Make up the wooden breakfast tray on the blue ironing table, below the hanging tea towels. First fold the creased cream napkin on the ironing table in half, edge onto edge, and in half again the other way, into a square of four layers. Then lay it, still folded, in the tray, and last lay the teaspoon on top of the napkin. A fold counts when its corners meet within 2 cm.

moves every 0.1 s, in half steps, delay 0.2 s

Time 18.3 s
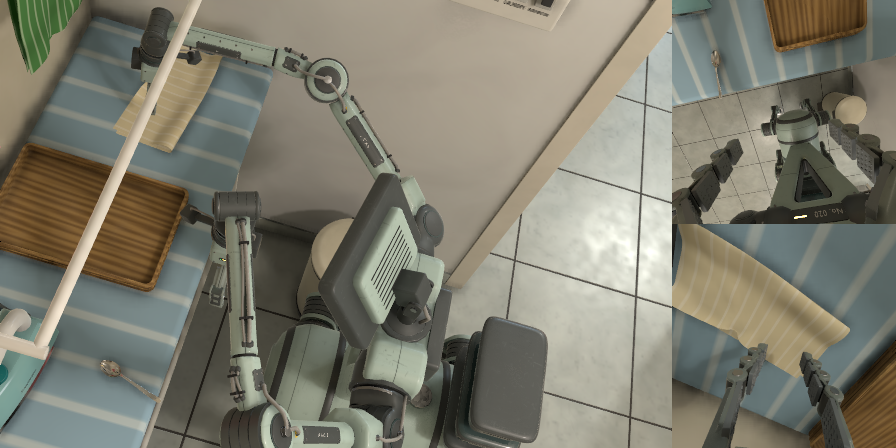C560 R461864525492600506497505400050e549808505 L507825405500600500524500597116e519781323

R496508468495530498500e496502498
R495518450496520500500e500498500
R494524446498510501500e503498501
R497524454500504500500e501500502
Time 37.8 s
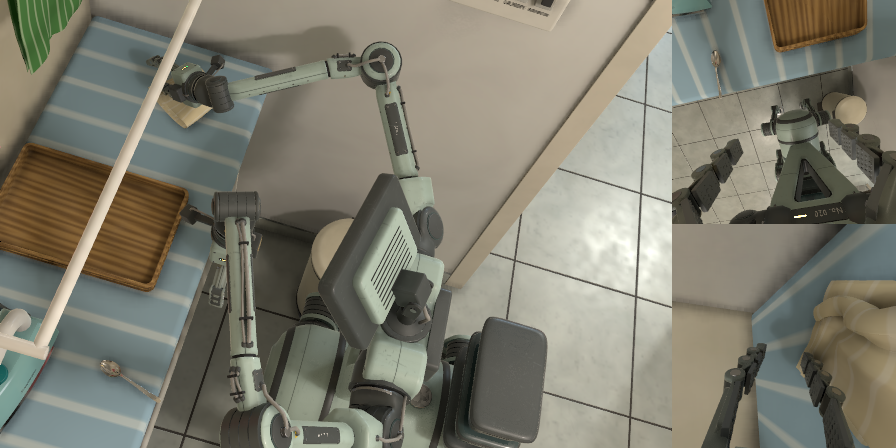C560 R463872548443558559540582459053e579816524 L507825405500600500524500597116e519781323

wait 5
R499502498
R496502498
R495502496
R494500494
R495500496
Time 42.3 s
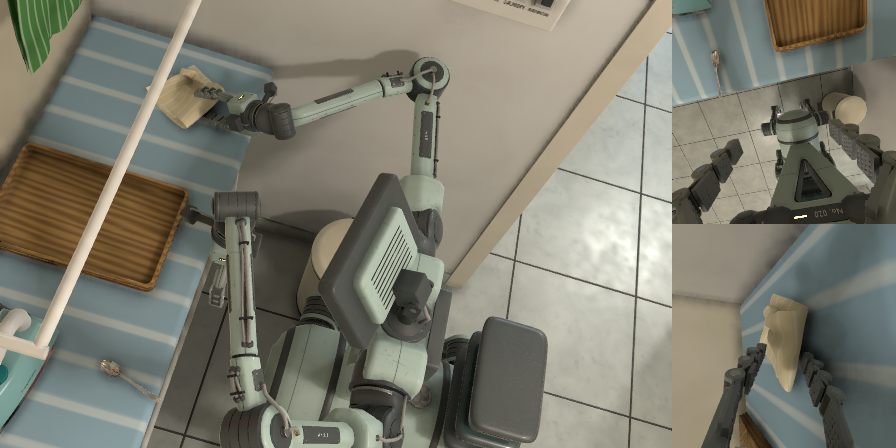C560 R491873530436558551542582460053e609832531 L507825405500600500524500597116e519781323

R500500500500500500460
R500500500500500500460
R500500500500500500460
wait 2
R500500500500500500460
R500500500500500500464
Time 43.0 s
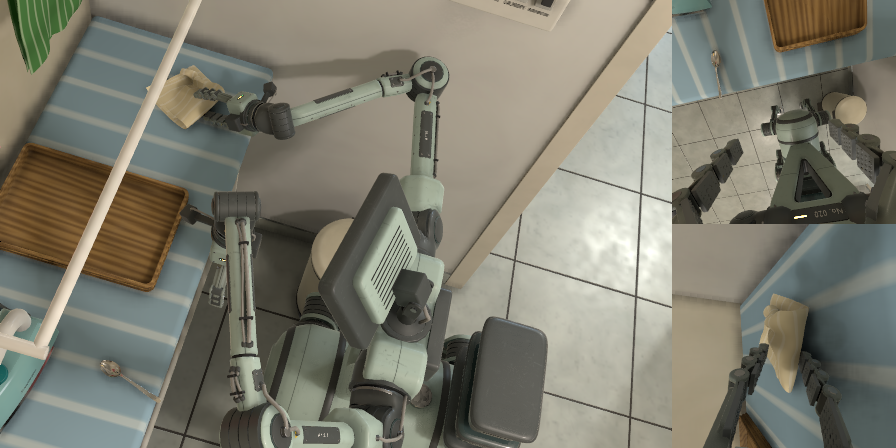C560 R491873530436557550542582460042e609832531 L507825405500600500524500597116e519781323

hold
hold
hold
hold
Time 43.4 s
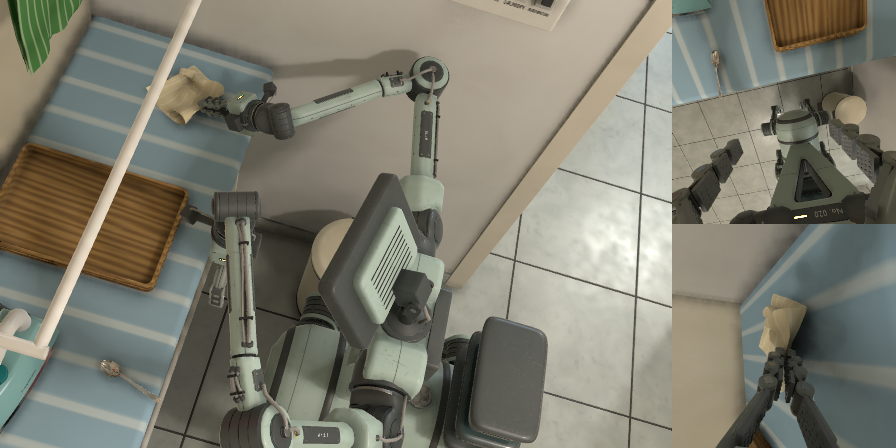C560 R491873530436557550542582460002e609832531 L507825405500600500524500597116e519781323

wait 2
R500502500
R500504500
R500506500
R500508500
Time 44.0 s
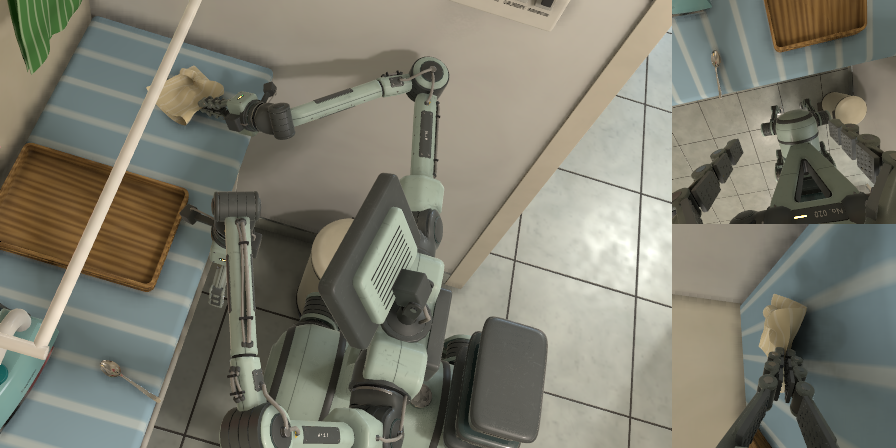C560 R491873530436557550542582460002e609832531 L507825405500600500524500597116e519781323

hold
hold
hold
hold
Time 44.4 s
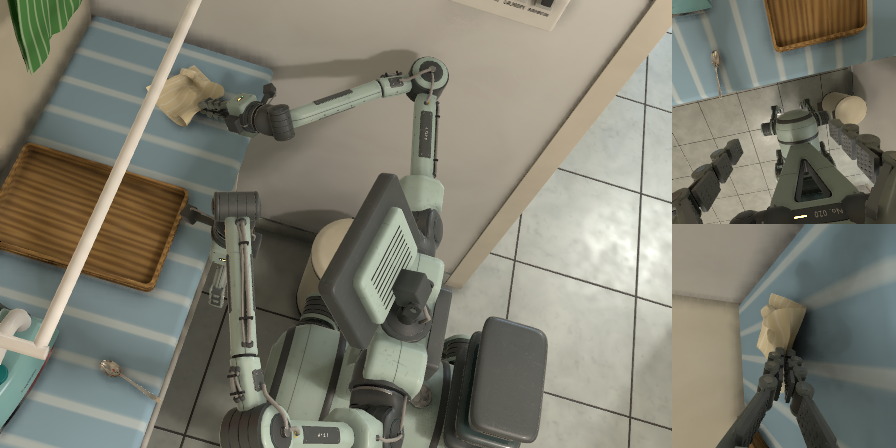C560 R491874530436557551542582460002e609832531 L507825405500600500524500597116e519781323

hold
hold
hold
R494476506498500497500e498498501 L484510484500506500460
R488450511495500496500e492484498 L464522465500512500460
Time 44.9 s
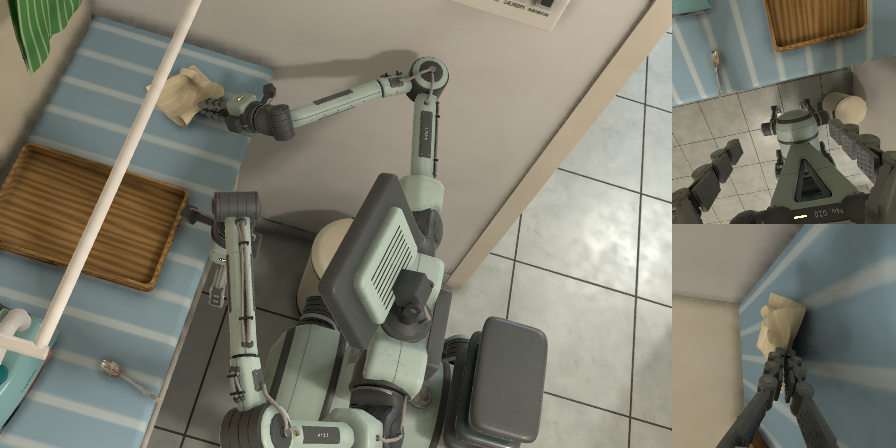C560 R491874530436557550542582460002e609832531 L507825405500600500524500597116e519781323

R482438513494500494500 L445534448500516500460
R480432514494500494500 L436540440500520500500
R479430512494500494500 L431544436500522500500e483544450
R476426511 L433544435498522501460e487542452
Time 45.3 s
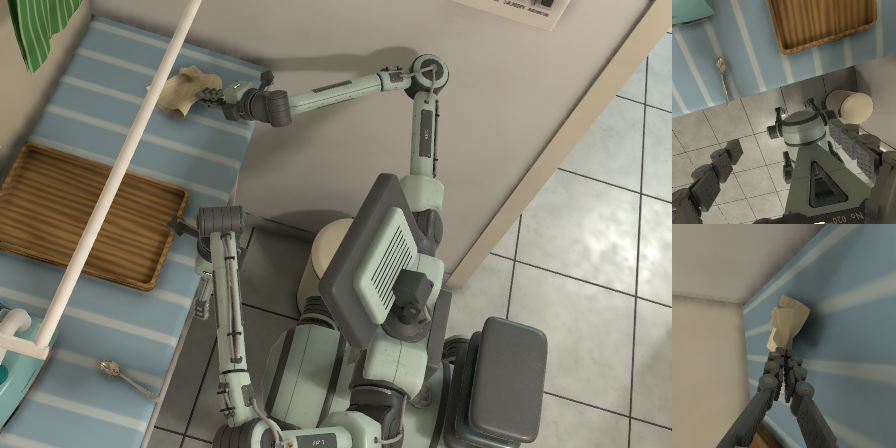C560 R489865532437561549544579458002e607829531 L500830399500600500531500595116e516785317

R472422507499500498500 L435544438498522501460e487542457
R466422496 L436548440498520501460e490542458
R457436474501496502500 L439558441498516501460e491544459
R448454449501490502500 L443566445499510503460e493544463
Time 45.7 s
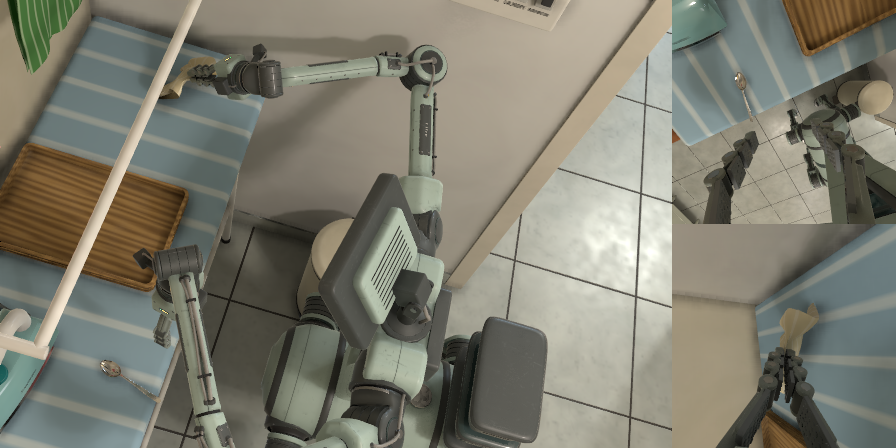C560 R484849534439564546547576455002e602818528 L485839385501600500547499588076e512796306

R444476430501486502500 L450570452e495540466
R444492421502482503500 L457568460500500500500e494538473
R446500418502482503500 L467556470e496528481
R446502418499482503500 L478540478
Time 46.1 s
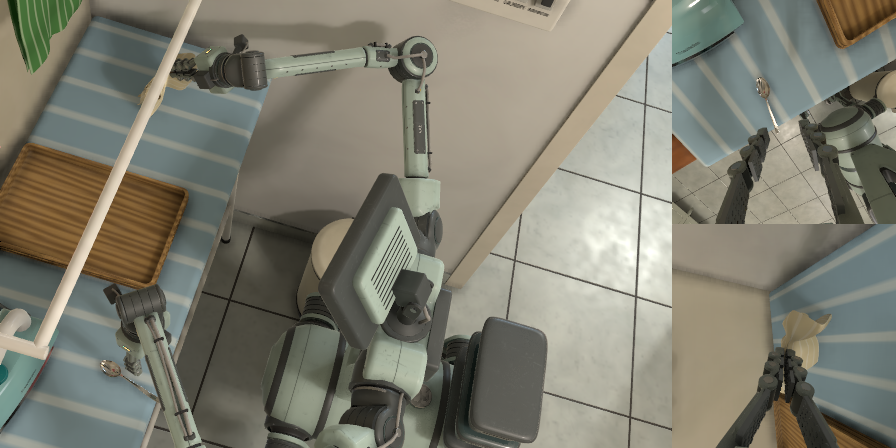C560 R473839524436564543549577459002e593806523 L472854373500600500555500584039e510805298

R448502417499482503500 L489520488
R448502417501482502500
R446502418502482503500e446486473
R445504416500482504500
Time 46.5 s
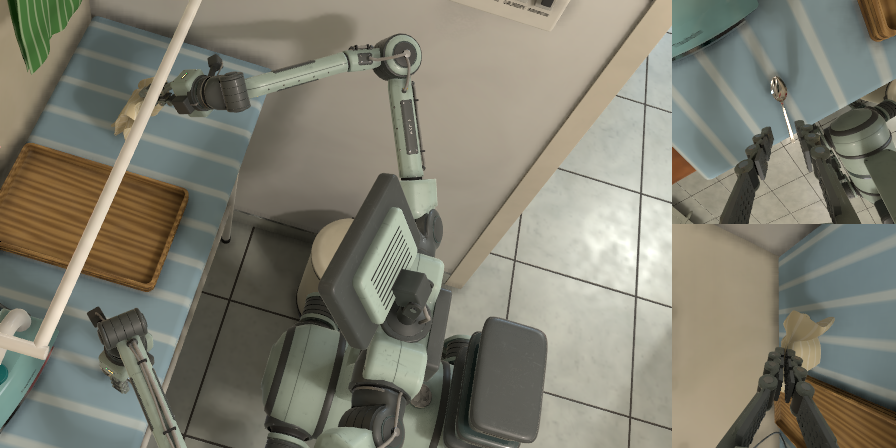C560 R461839506430563535553578466002e582800517 L467863367500600500554500584035e510810294

R445502416499482503500
R445500416501482502500
R446502418502482503500e446494466
R447504419502482503500e447500468
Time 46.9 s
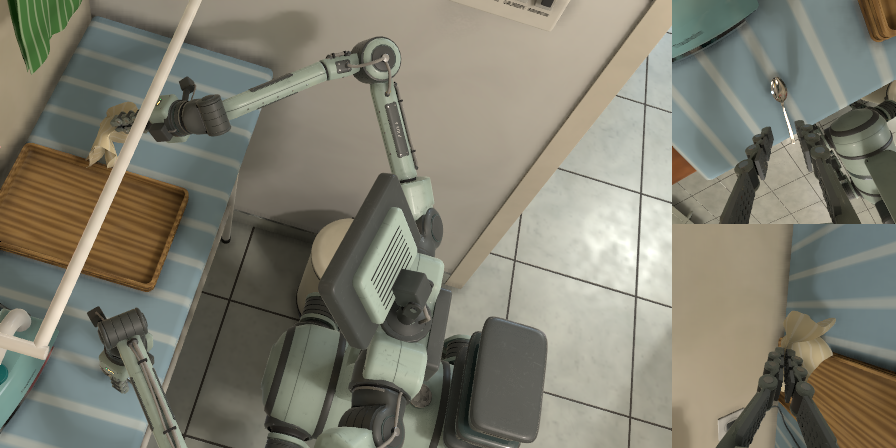C560 R449839487425561526556579474002e570796510 L467863368500600500554500584035e510810295

R447502419499482503500e445512472
R451500422499484503500e437546490
R461500439501486502500e441570506
R474502462501490502500e454572512
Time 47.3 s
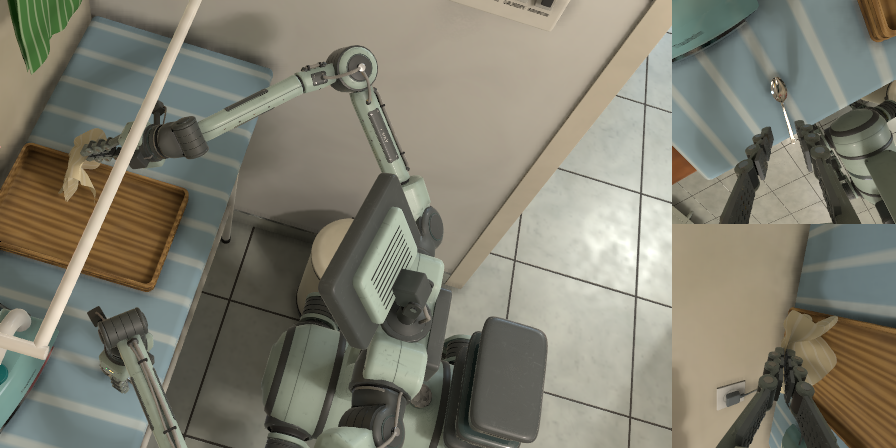C560 R437840469422560516558580482002e557796503 L467863368500600500554500584035e510810295

R487500485e475546509
Re494518506
R500498500
hold
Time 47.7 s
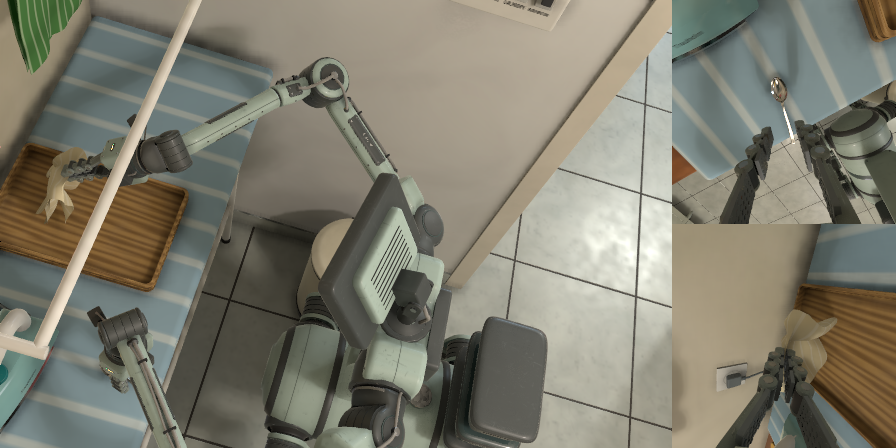C560 R430840459421560511558580486002e547809504 L467863368500600500554500584035e510810295

hold
hold
hold
hold
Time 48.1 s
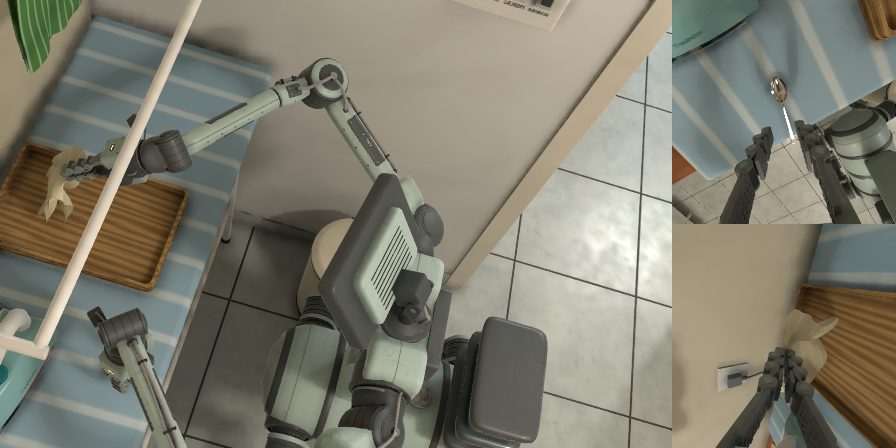C560 R430840459420559511558580486002e547809504 L467863368500600500554500584035e510810295

hold
hold
hold
hold
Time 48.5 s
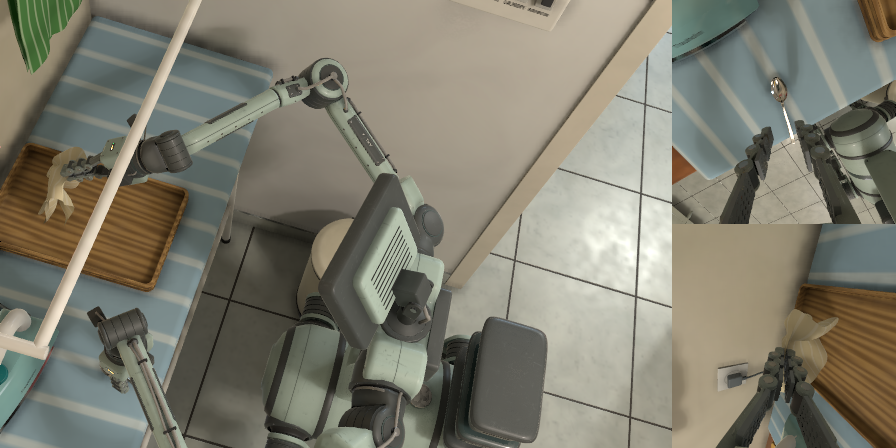C560 R430840459420559511558580486002e547809504 L467863368500600500554500584035e510810295

hold
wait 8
R510518497e508492502
R520536495e515488506
R530538492e518494511
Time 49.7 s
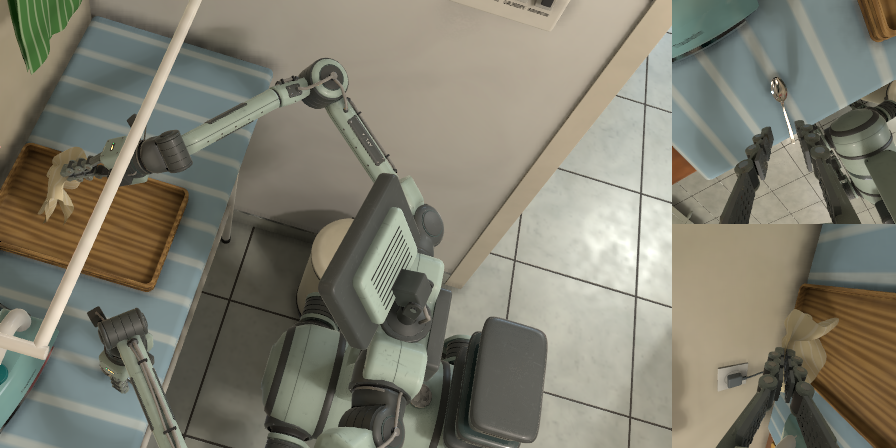C560 R430840459420559511558580486002e547809504 L467863368500600500554500584035e510810295

R537534493499500498500
R541532491498500497500
R542532490500500496500
R544534489499500494500
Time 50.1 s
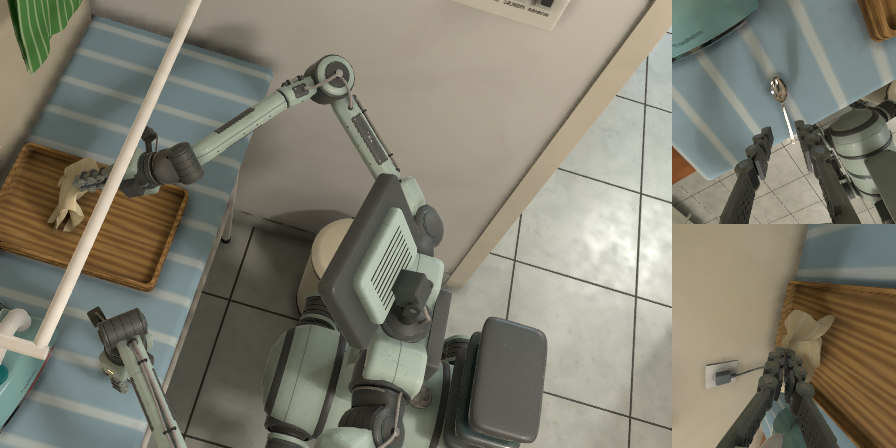C560 R437848458420559511558580486002e551808506 L467863368500600500554500584035e510810295

R544536489499500494500
R544536489499500494500
R542536490499500494500e515490506
R542538490499500494500e513488502
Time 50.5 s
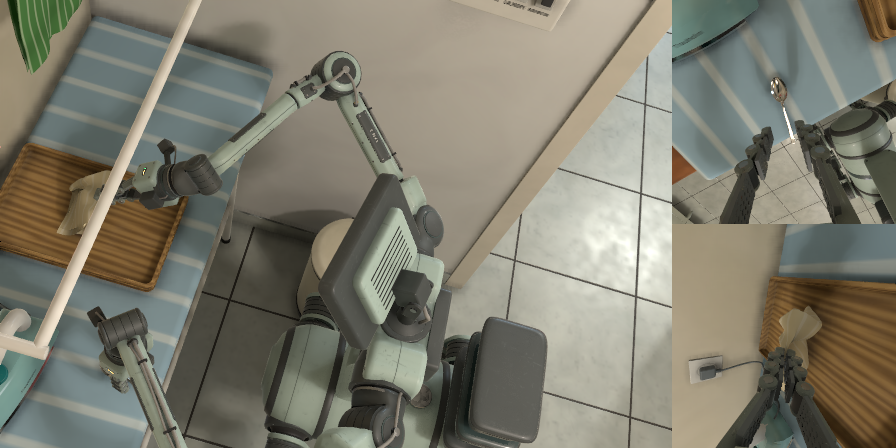C560 R445854456422562510560579485002e554808509 L467863368500600500554500584035e510810295

R541538491499500494500e510498506
R535536492499500494500e504506507
R528530493499500494500
R528530493499500494500
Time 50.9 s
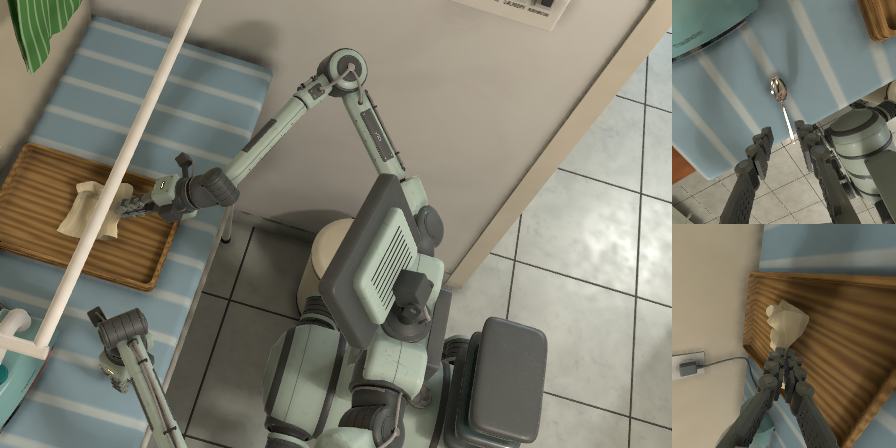C560 R456863453425565510563576484002e557807510 L467863368500600500554500584035e510810295

R527532494499500494500
R524532493499500494500
R522528494
R512516498
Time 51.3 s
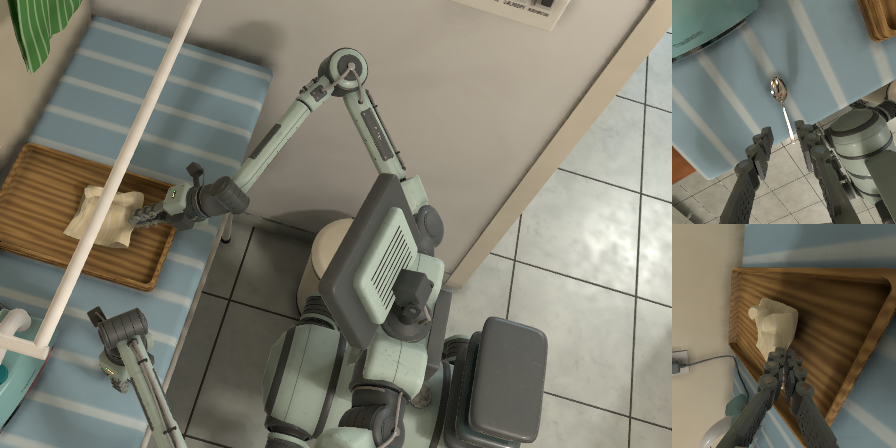C560 R462870452427568509566573484002e557809512 L467863368500600500554500584035e510810295

hold
hold
hold
hold
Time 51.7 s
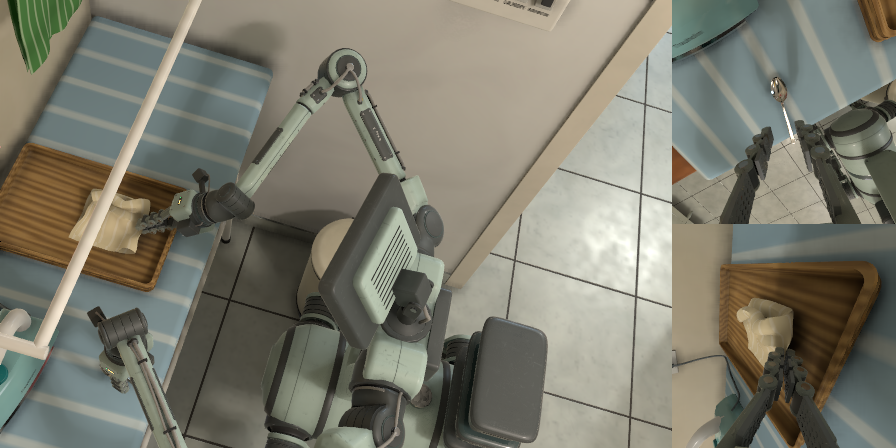C560 R465874451428569509568572483002e557809512 L467863368500600500554500584035e510810295

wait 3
R502500499
hold
R500500500
hold
hold
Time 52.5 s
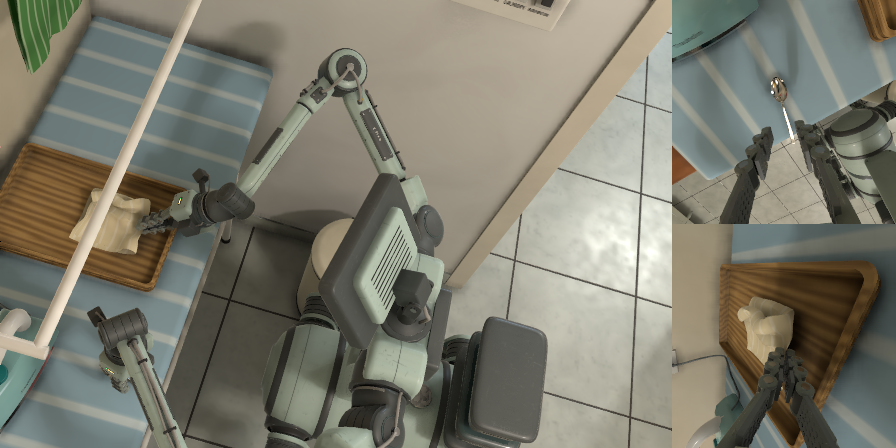C560 R465874451428569509568572483002e557809512 L467863368500600500554500584035e510810295

hold
hold
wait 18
R500500500500500500520 L502526503500496500500
L501550506500494500500
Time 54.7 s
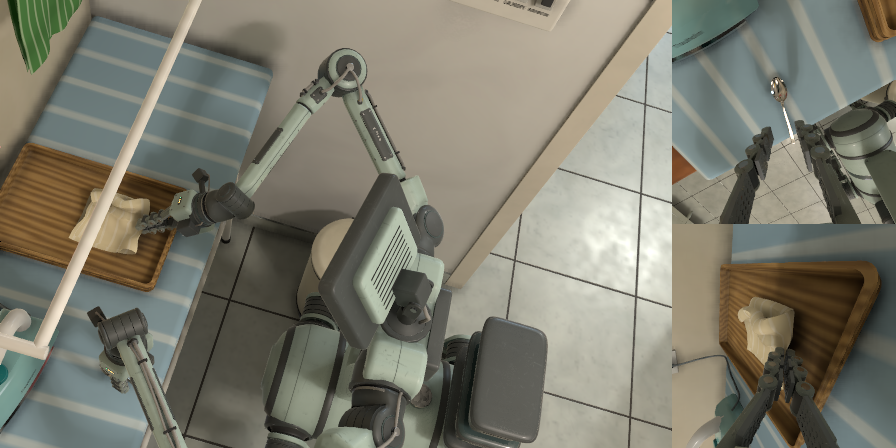C560 R465874451428569509568572483002e557809512 L467863368500600500554500584035e510810295

L500556504500494500500
L501546502500494500500
L501538502
L501530502
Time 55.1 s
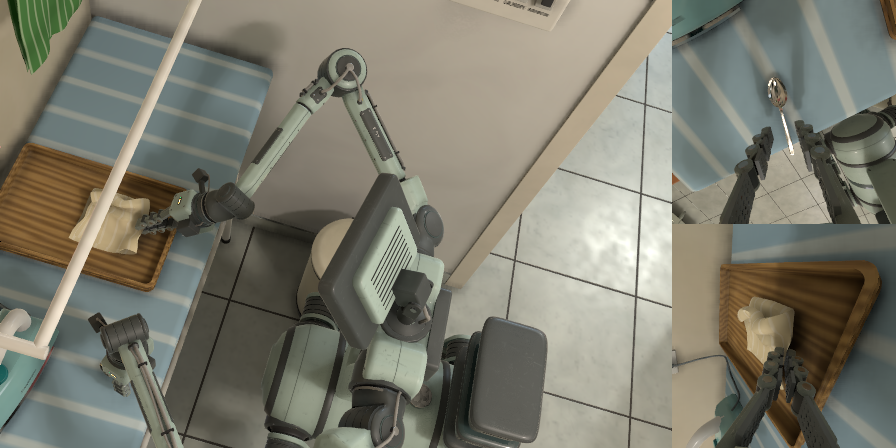C560 R465874451428569509568572483006e557809512 L467872369500600500551500586035e508813294

L500518500e502500499
hold
hold
L500498500500500500485
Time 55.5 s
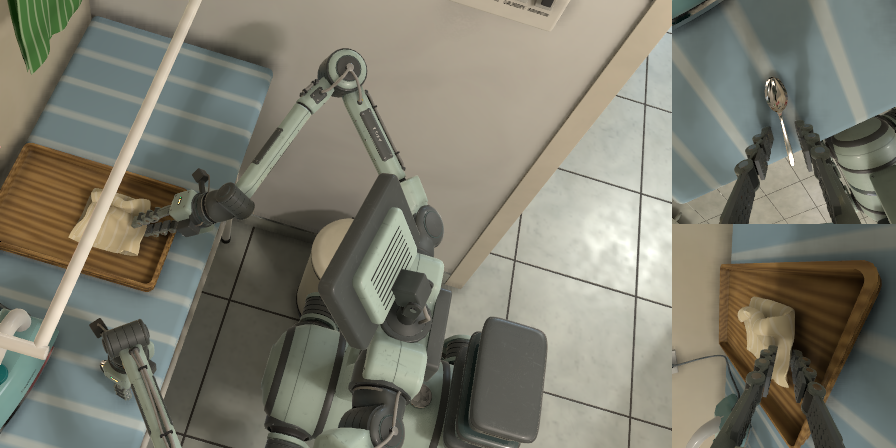C560 R465874451428569509568572483022e557809512 L467878369500600500550500587035e508815294

hold
hold
hold
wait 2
R502498499 L500500500500500500481
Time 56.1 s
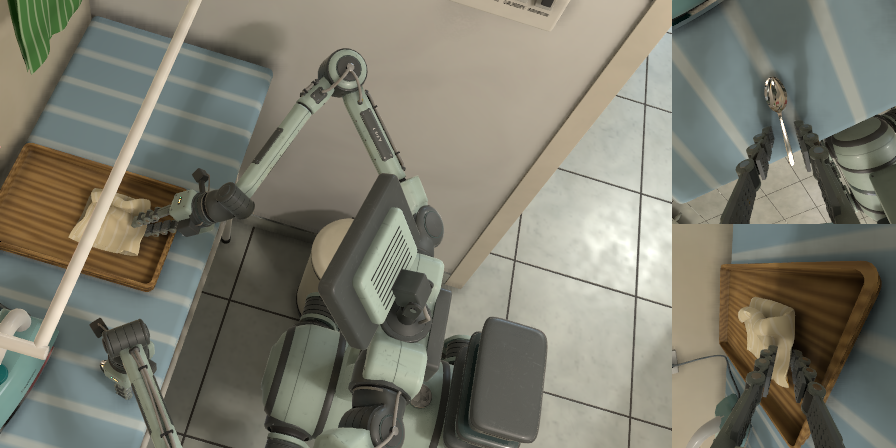C560 R465874451428569509568572483022e558809512 L467878369500600500550500587033e508815294

R518494495
R533490493
R539486492e517496509
R539482492e518494508
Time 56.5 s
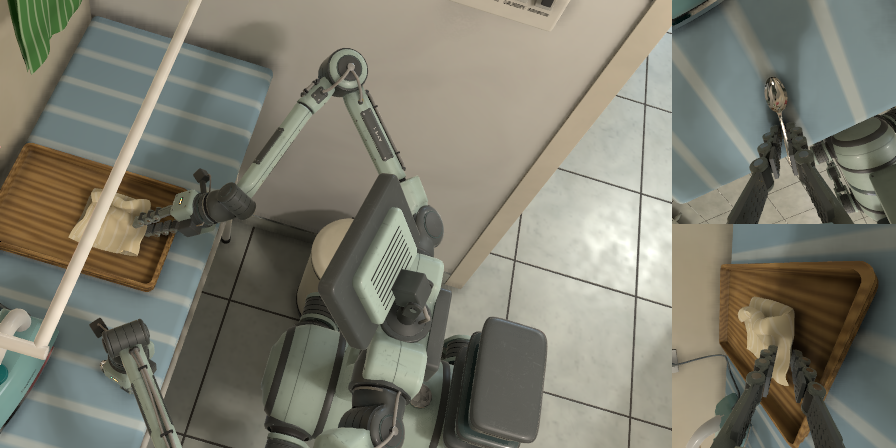C560 R467873450428569509568572484022e558809512 L467878369500600500550500587006e508815294

R539468496e527486508
R539452503e539484512
R537442529e559492524
R535442558e579508538
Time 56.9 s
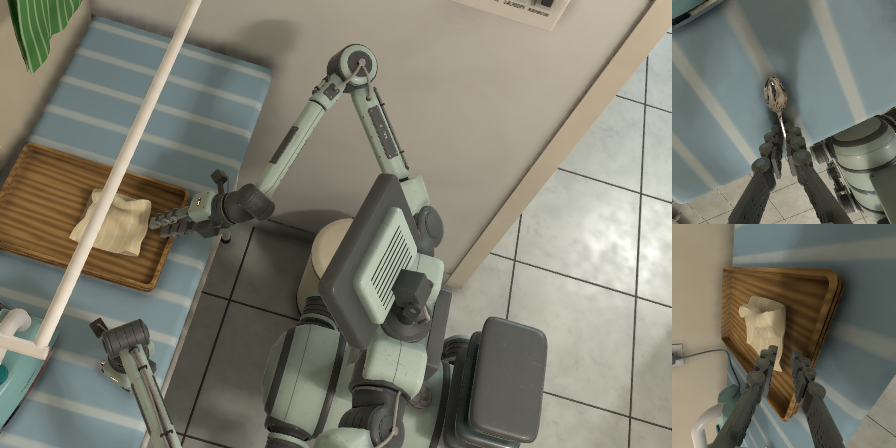C560 R475869449428569509567572483022e563807514 L467878369500600500550500587006e508815294

R530456582e588530546
R520472597e586548546
R514480602e583554540
R515480604e578556532
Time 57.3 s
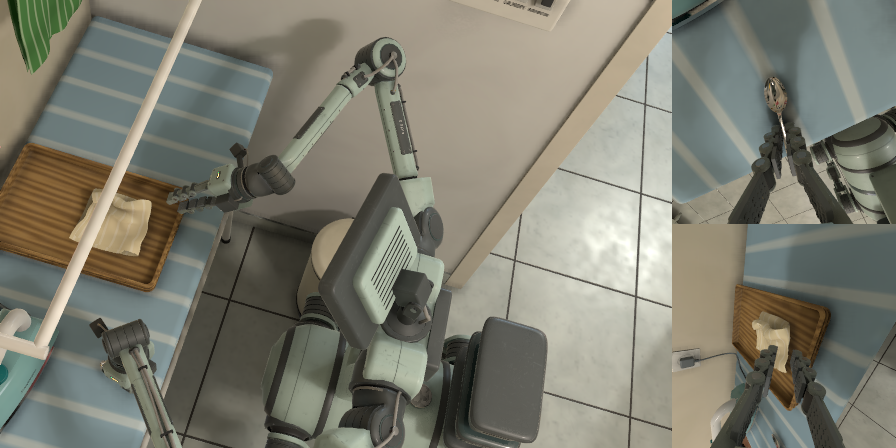C560 R483857460428569508567572484022e579809522 L467878369500600500550500587006e508814294

R515482600
R514484593
R511486572
R507490549
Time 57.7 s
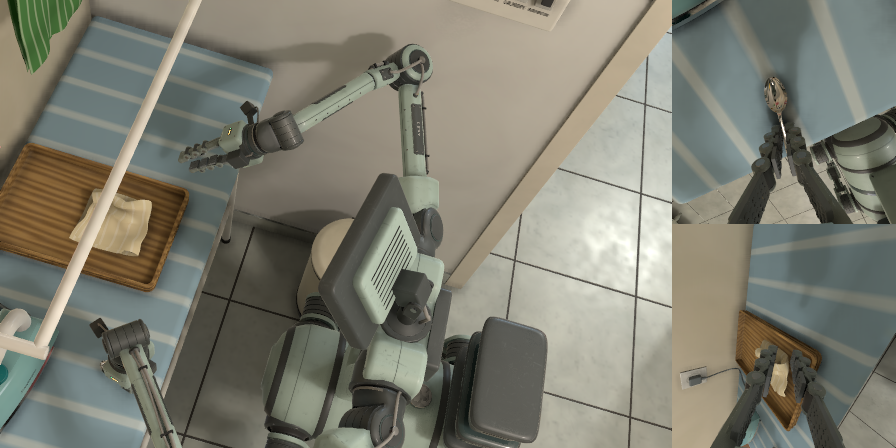C560 R487853482428569508568572483022e597822529 L467878369500600500550500587006e508815294

R503496526
hold
hold
hold
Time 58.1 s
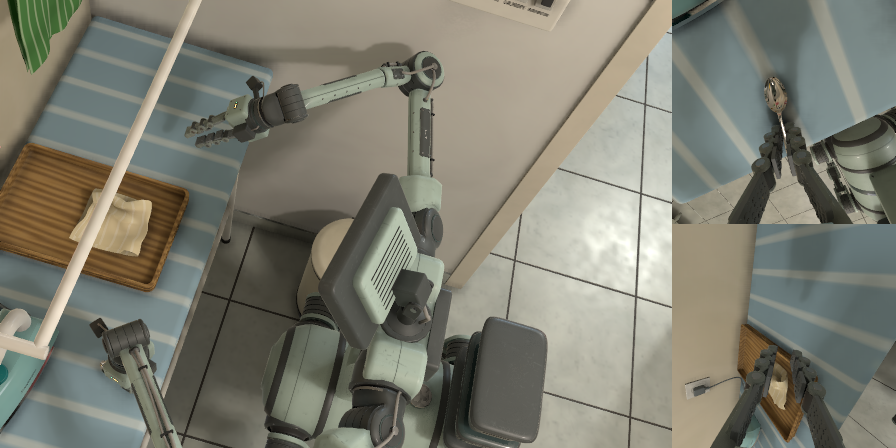C560 R488850494428569508568572484022e604827531 L467878369500600500550500587006e508814294

hold
R500500500
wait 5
L500496500
L500474500
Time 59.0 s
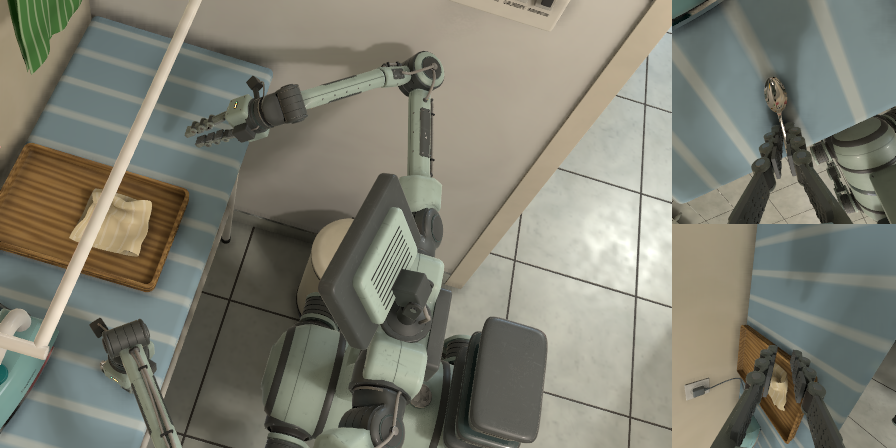C560 R488850494428569509568572484022e604827531 L467878369500600500550500587006e508814294

L498448501
L499434510
L497432523
L491444549500494500500e487464551
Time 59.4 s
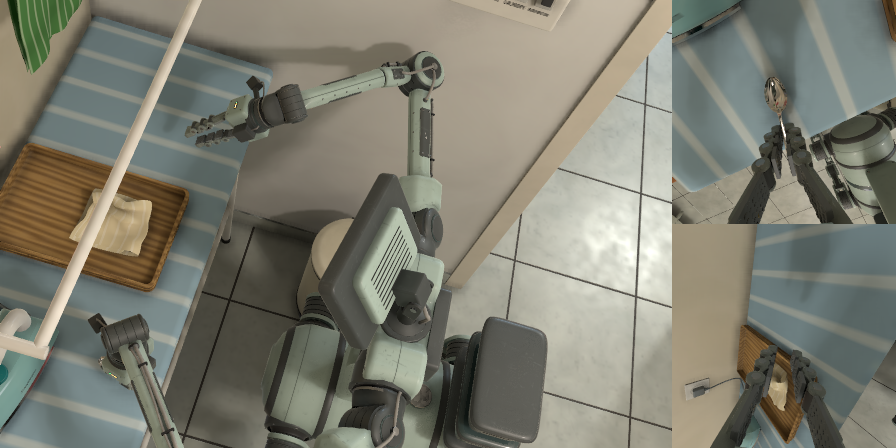C560 R488850494428569509567572483022e604827531 L467870369500600500550500587005e508813294

L487462574500488500500
L483482592498486501500
L481494600501486502500
L479502601501488502500e474488593
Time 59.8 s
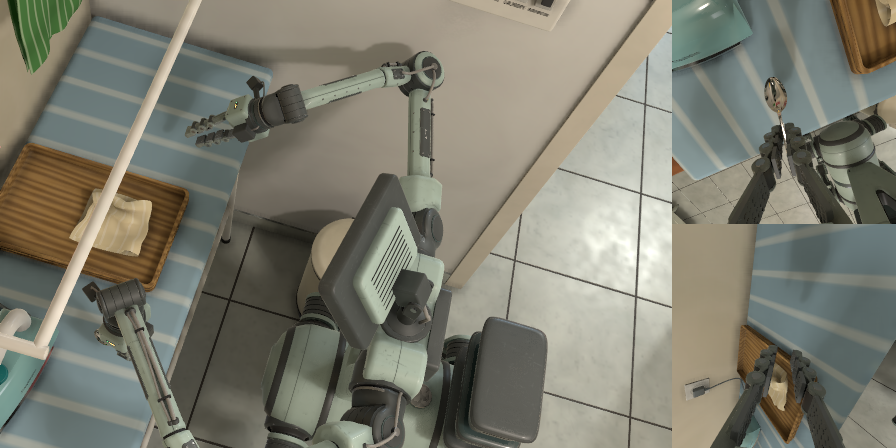C560 R488850494428569509568572483022e604827531 L465859381500600500545500589005e506806305

L481502600501488502500e480490594
L482502602501486502500e484496597
L482502602503486501500e487502599
L479500601503486501500e494506602
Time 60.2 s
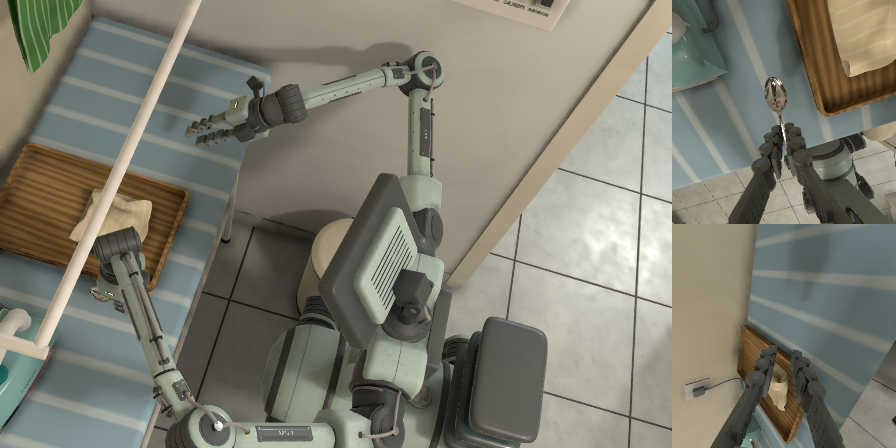C560 R488850494428569509567572483022e604827531 L461859404501600499536501593005e500803326

L479500601501486502500e499512608
L479502601501488502500e506518612
L481504600502488503500
L481508596502486503500
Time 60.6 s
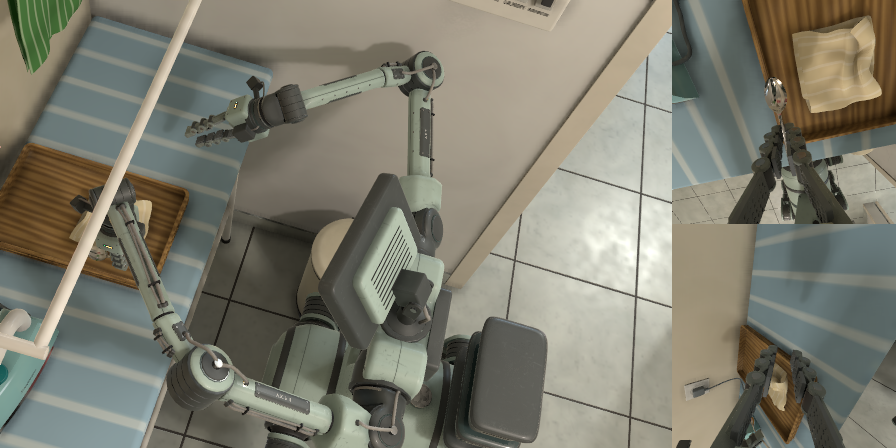C560 R488850494428569509568572483022e604827531 L457859426501600499526500597005e498805350

L482516586501486502500
L488534560501492502500
L491550533
L493552511
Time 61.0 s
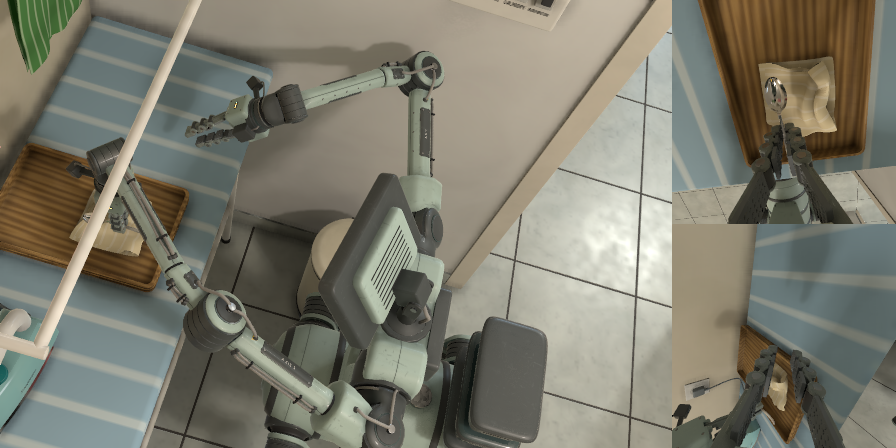C560 R488850494428569509568572483022e604827531 L453861446502600500516500599005e502813377

L498548504
L500538500e491506489
L499528498
L499514498
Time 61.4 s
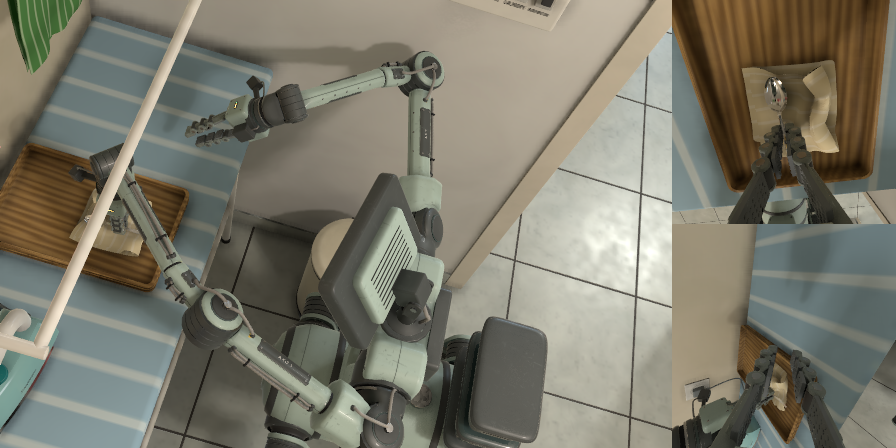C560 R488850494428569509568572483022e604827531 L452871449500600500516500599006e502819380

hold
hold
hold
hold
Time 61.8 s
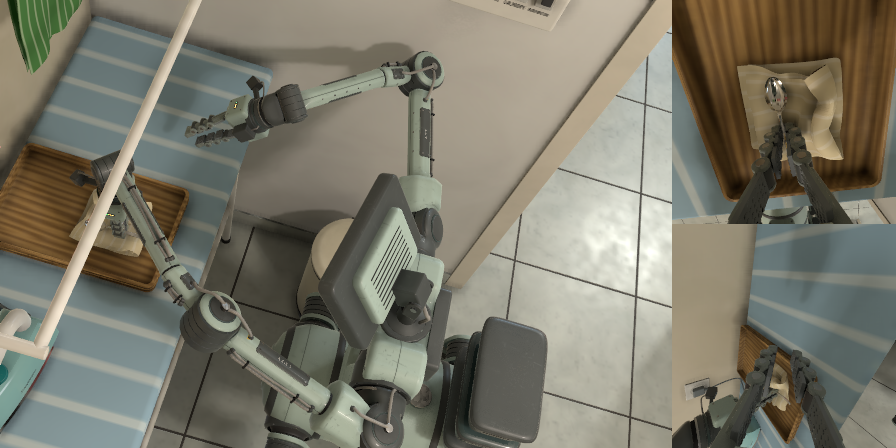C560 R488850494428569509567572483022e604827531 L452875449500600500516500599006e501819379

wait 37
L500500500500498500522
hold
hold
hold
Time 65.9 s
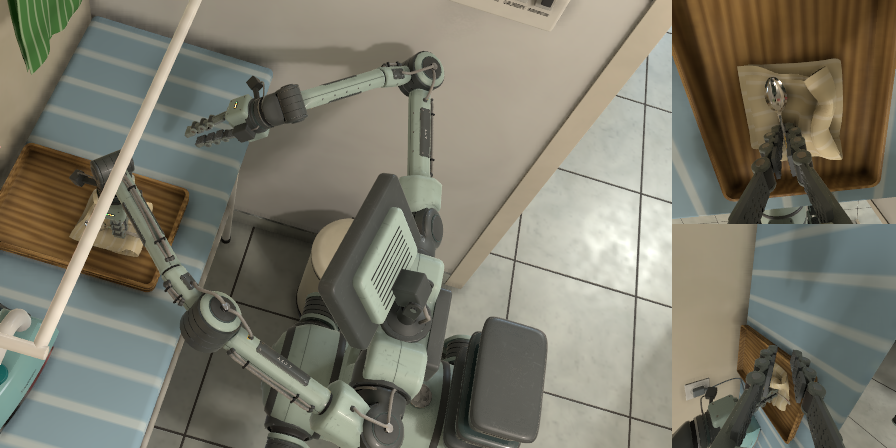C560 R488850494428569509568572483022e604827531 L452875449500600500516500599006e501819379

hold
hold
hold
hold
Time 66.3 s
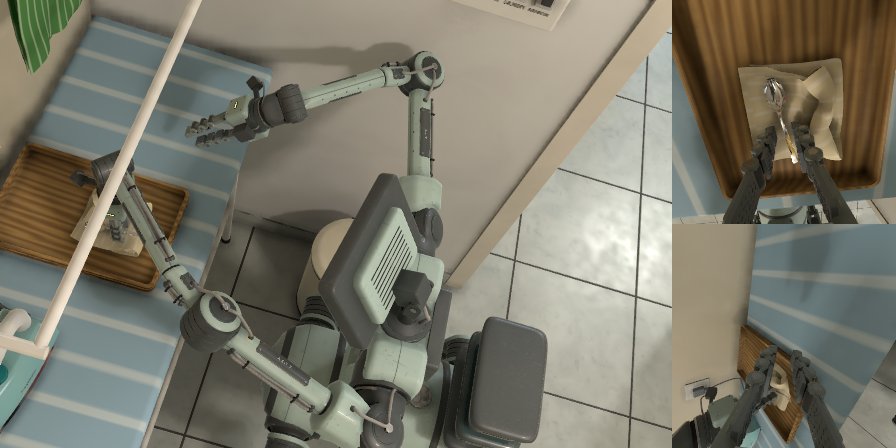C560 R488850494428569509568572483022e604827531 L452875449500600500515500599028e501819379

L500490500
L500466500
L502444499
L505432493
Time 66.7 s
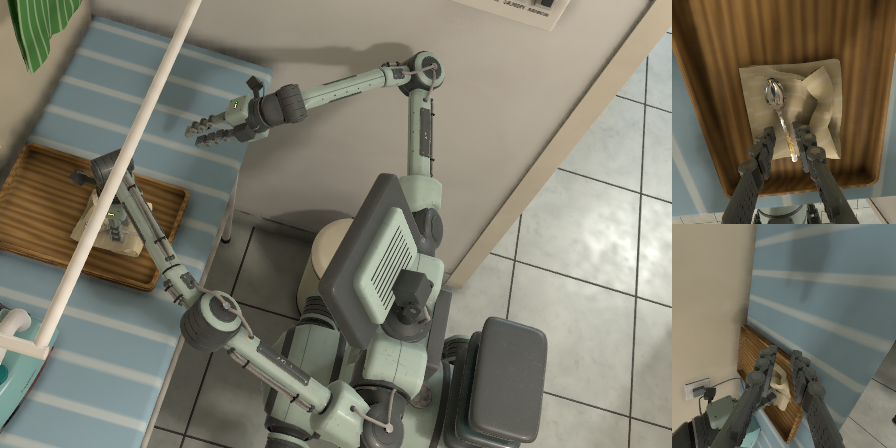C560 R488850494428569509568572483022e604827531 L452873449500600500515500599028e501819379

L512434481
L523440459e498446444
L534448439e492438408
L545458422e489442387
